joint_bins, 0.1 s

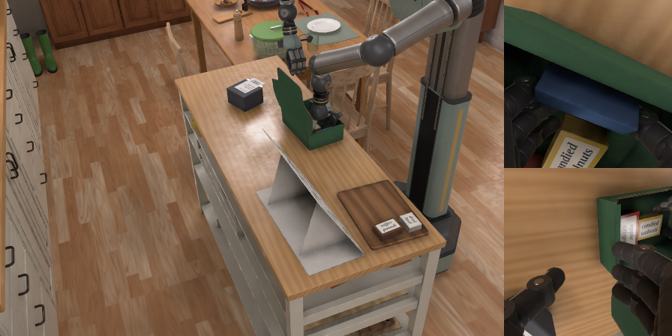R joints 93 63 -114 112 -51 6 46, 476 -242 169, 6 38 -92, -4 93 38, 44, tips 0 -31 145, 23 30 147, 0 30 147, -23 30 147. L joints 77 10 -113 81 -62 -9 5, 487 28 22, 0 0 -100, 92 40 0, 57, tips 0 41 145, 23 -35 147, 0 -34 147, -23 -34 147. Torso joints 924. Base. Camera 1268 1581 1259, -23 -74 -63, -93 35 -7

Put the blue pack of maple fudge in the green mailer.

128 128 128 128 128 128 128 90 128 128 128 128 128 128 128 128 128 128 128 128 128 128 128 127 128 128 128 112 128 128 128 128 128 128 128 128 128 128 128 128 128 128 128 128
